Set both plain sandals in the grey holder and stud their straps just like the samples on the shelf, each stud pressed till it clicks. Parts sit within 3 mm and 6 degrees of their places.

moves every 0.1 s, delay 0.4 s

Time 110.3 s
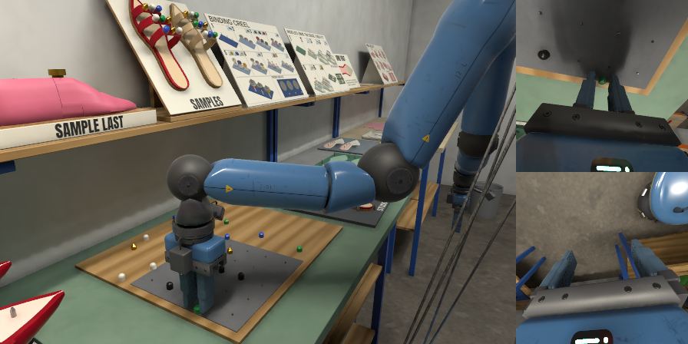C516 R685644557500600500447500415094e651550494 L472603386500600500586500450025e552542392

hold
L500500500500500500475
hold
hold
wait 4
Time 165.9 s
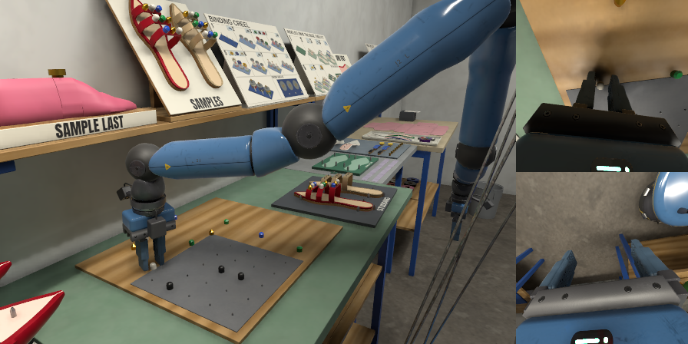C516 R685652557500600500447500415094e651558494 L441603423494600506577501564025e521527406

hold
hold
hold
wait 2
L500499500
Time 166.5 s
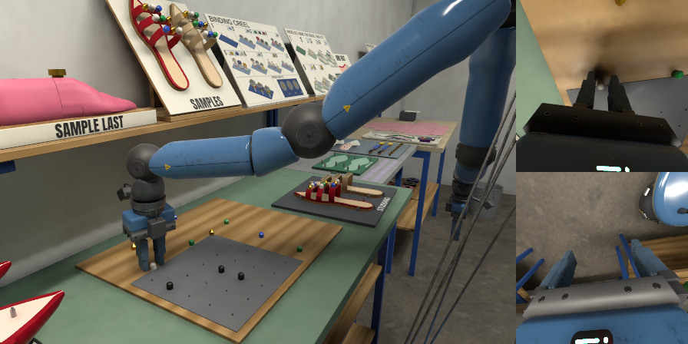C516 R686652557500600500447500415094e651558494 L441603423494600506577501564019e521527406

L500496501503500502500
L500492503506500505500
L501489505509500508500
L505488508512500509500
L514489516511502508500
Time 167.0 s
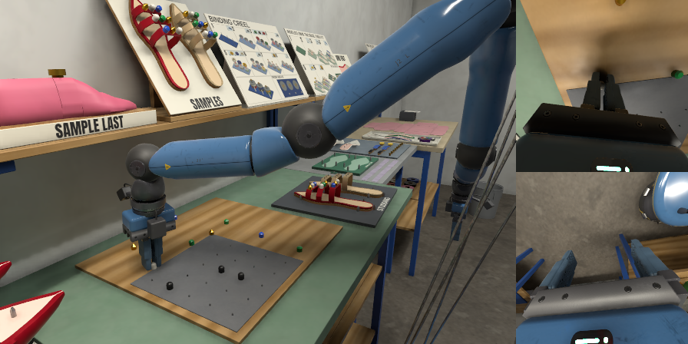C516 R685652557500600500447500415094e651558494 L441602423493599508577501564012e523528406

L522490523508504506500
L532493530504507503500
L539495535502510501500
L542496537501511500500
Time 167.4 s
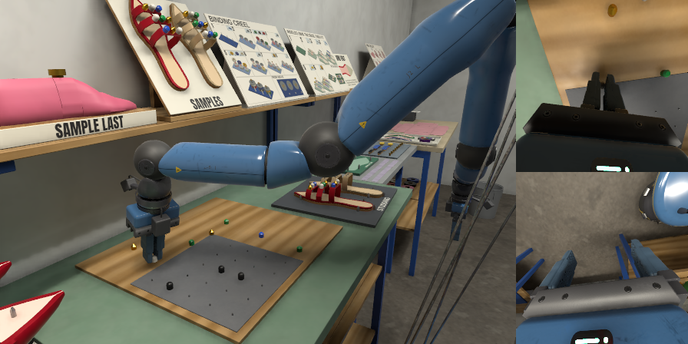C516 R685652557500600500447500415094e651558494 L443598426482596521577500564012e534539403

L542496537500512500500
L542495537500512499500
L541494537500512499500
L541494537500511500500
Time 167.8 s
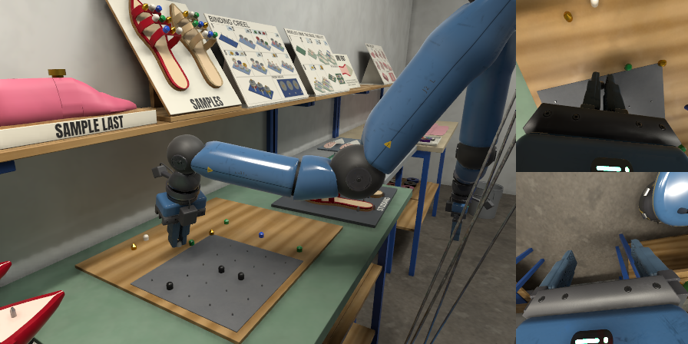C516 R686652557500600500447500415094e651558494 L457595439481594528584501555012e548548405

L543494537500511500500
L543494537501512499500
L542494536501512499500
L541495535500511499500
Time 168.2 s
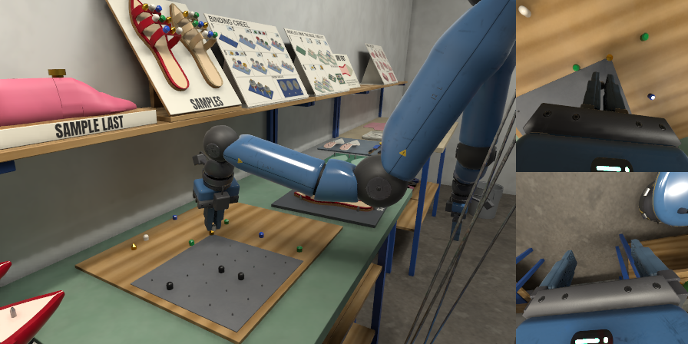C516 R686652557500600500447500415094e651558494 L475592455486594531592501539012e558552408

L541495536500511500500
L540495537500512500500
L540494537500512499500
L541493536501511499500
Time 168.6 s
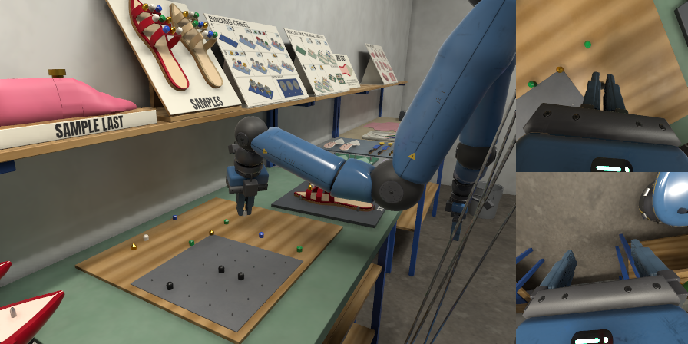C516 R686652557500600500447500415094e651558494 L496590473492594533598501521012e566554411

L542494536501511500500
L541495536500511500500
L540494536500512499500
L541494536500512499500
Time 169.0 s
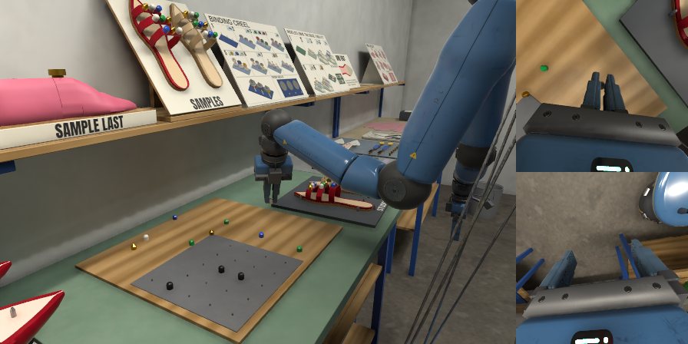C516 R686652557500600500447500415094e651558494 L514587489498594534600501503012e570554415

L541495536501511499500
L540494536501511500500
L541494535500511500500
L542494535500511500500
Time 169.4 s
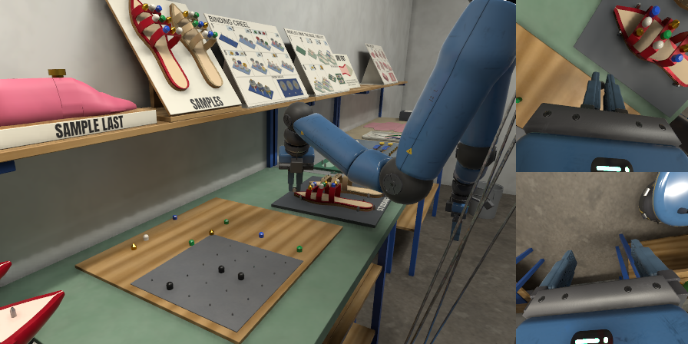C516 R686652557500600500447500415094e651558494 L530585503504594533599501488012e572553421

L541496535501512499500
L541497536501512499500
L541497535500511500500
L537497532500510500500
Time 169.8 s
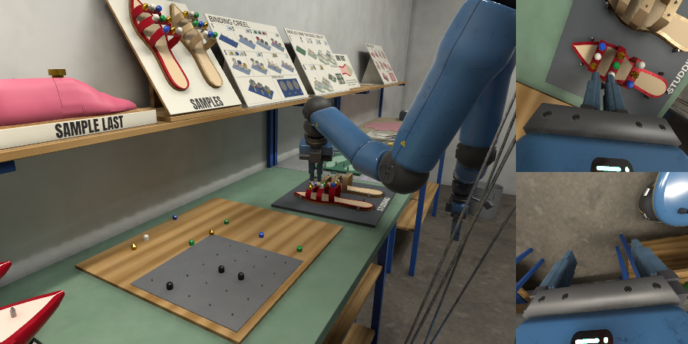C516 R686652557500600500447500415094e651558494 L548583519509594532596501471012e575550431

L531499528501508500500
L520505518501505500500
L511509509
L504507503
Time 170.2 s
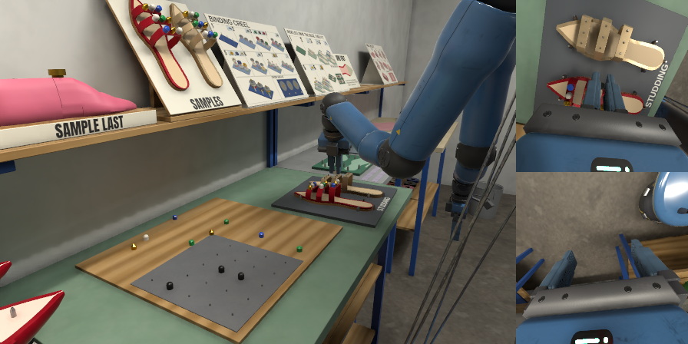C516 R686652557500600500447500415094e651558494 L567582534515594530589500455012e578544442

hold
hold
L500500500
hold
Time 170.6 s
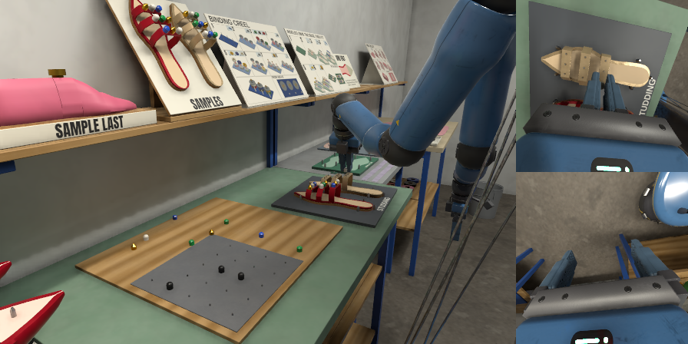C516 R686652557500600500447500415094e651558494 L575584541516594530586501450012e580542446

L501502500
L501505499
L500506499
L500506500
